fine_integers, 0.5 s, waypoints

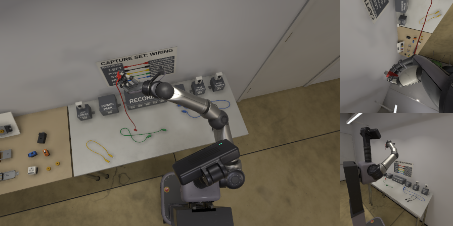R 467 322 729, 50 77 39, -11 51 -85, 9, tips 13 27 105, 20 48 106, 5 49 106, -8 35 51. Base. Camera -25 154 1514, 37 -3 -93, -5 -100 1
46733,32156,72929,-10378,5356,-1745,898,1266,2702,10494,2049,4792,10559,490,4926,10551,-845,3463,5141,0,0,0

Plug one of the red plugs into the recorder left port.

46333,31931,73112,-10367,5356,-1758,0,1388,3858,10171,1887,4297,10423,486,4362,10339,-843,3428,5080,2720,1301,625
